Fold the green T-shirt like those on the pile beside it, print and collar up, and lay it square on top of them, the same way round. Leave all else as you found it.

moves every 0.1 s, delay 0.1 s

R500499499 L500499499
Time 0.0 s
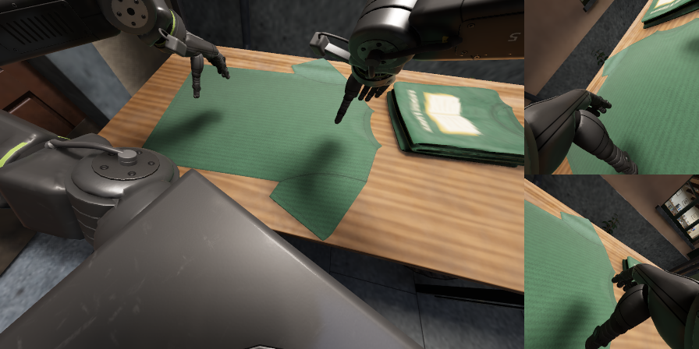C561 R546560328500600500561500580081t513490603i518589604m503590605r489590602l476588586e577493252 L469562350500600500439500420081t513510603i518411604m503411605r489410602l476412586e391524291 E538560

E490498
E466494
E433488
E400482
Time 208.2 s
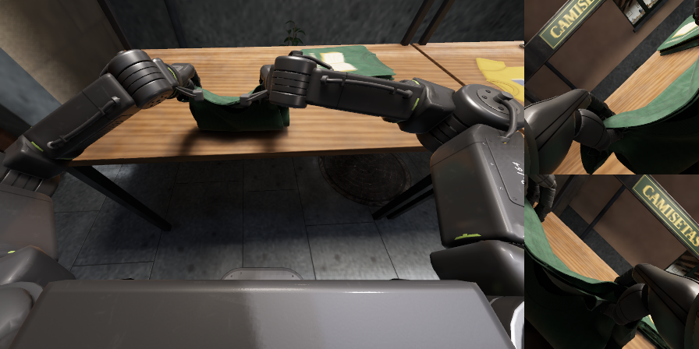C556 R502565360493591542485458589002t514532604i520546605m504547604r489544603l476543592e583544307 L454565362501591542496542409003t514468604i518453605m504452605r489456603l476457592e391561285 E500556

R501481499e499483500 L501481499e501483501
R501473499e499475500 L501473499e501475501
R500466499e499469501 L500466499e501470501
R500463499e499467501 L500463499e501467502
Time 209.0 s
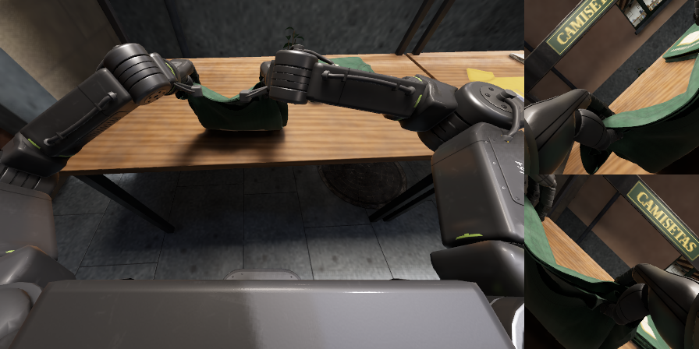C556 R502563360493591542485458589002t514532604i520546605m504547604r489544603l476543592e583544307 L454563362501591542496542409003t514468604i518453605m504453605r489456603l476457592e392560286 E500556

R501470499e499471500 L501470498e500471500
R500470499e499470500 L500470498e500470500
R500471499e499471500 L500471499e500471500
R500470498e499471500 L500470499e501471501
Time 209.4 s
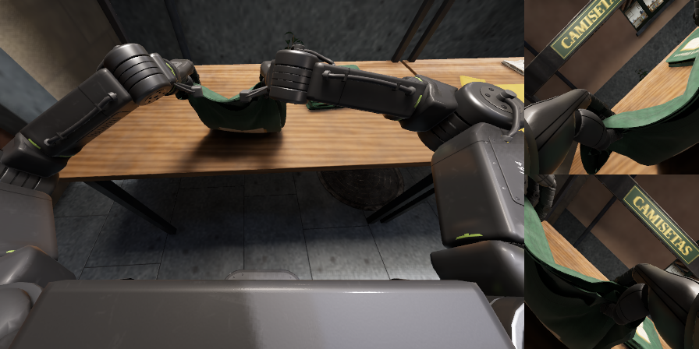C556 R502563360493591542485458589002t514532604i520546605m504547604r489544603l476543592e583544307 L454563362501591542496542409003t514468604i518453605m504453605r489456603l476457592e392560285 E500556

R501471498e499472500 L501470499e501472501
R501470498e499472500 L501470499e501472501
R501471499e499472500 L501471499e501472500
R501475499e500473500 L501475499e500473499
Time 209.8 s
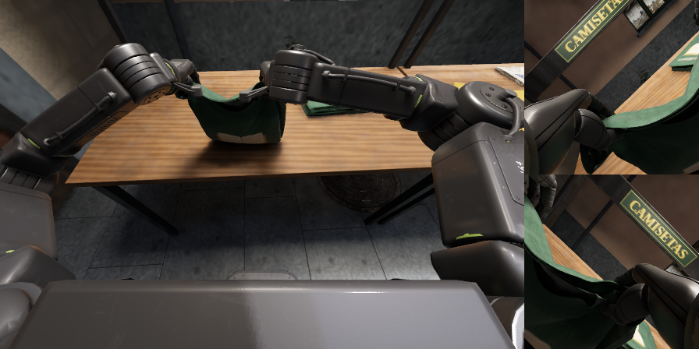C556 R502563360493591542485458589002t514532604i520546605m504547604r489544603l476543592e583544307 L454563362501591542496542409003t514468604i518453605m504453605r489456603l476457592e392560285 E500556

R501481499e500479500 L500481499e500478499
hold
hold
hold
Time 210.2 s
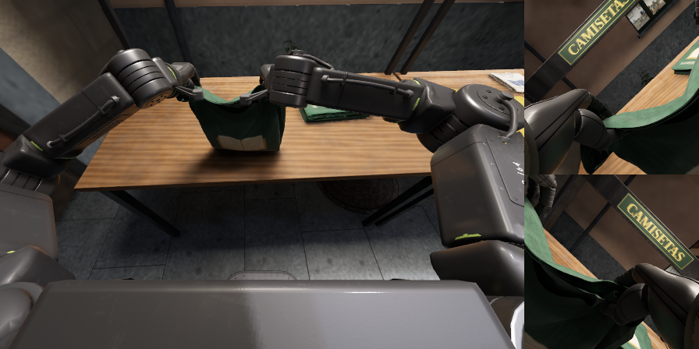C556 R502565360493591542485458589002t514532604i520546605m504547604r489544603l476543592e583545307 L454565362501591542496542409003t514468604i518453605m504453605r489456603l476457592e391561285 E500556

hold
L501498498
hold
hold
